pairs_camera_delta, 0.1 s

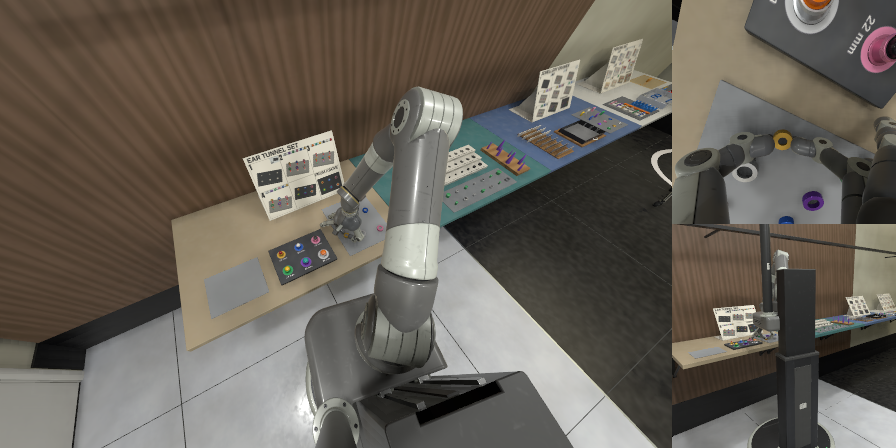R 46 49 1015, -3 56 83, -78 -53 33, 18, tips 0 -23 158, 30 117 163, 0 18 160, -30 117 164. Base. Camera 871, 0 -57 -82

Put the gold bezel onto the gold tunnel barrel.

position x=+0 y=-5 z=-6 grip=-15 thumb thumb_x=+0 thumb_y=+3 thumb_z=-1 index index_x=+0 index_y=-7 index_z=+5 middle middle_x=+0 middle_y=-4 middle_z=-1 ring ring_x=+0 ring_y=-7 ring_z=+5
